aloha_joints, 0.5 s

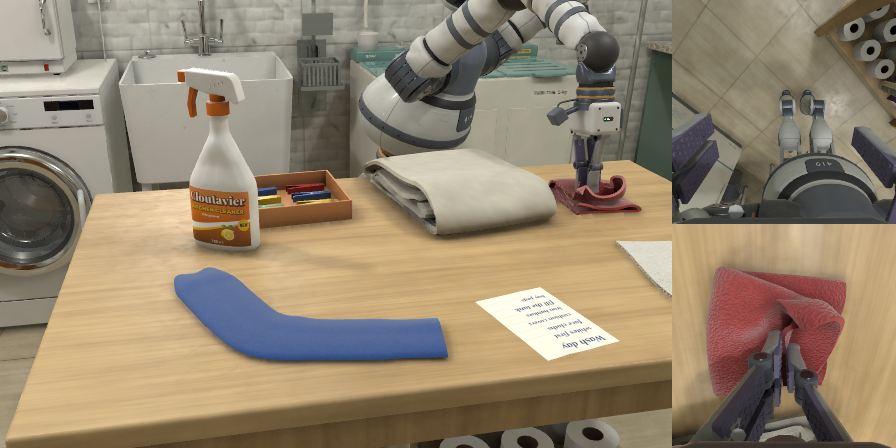R joints 158 -5 -37 82 30 -57 -86, 495 -386 884, 11 -11 -99, 72 -68 15, 3. L joints 156 31 97 103 -45 -108 82, 287 102 1061, 0 0 -100, 0 -100 0, 120. Torso joints 379. Camera 773 -1603 1296, -52 76 -39, 83 56 0
[2.721, 0.543, 1.699, 1.794, -0.783, -1.880, 1.426, 1.00, 2.760, -0.088, -0.640, 1.423, 0.521, -0.994, -1.494, 0.02, 0.379]

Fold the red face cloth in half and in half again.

[2.722, 0.543, 1.699, 1.794, -0.783, -1.880, 1.426, 1.00, 2.774, -0.084, -0.647, 1.411, 0.511, -1.016, -1.492, 0.00, 0.379]
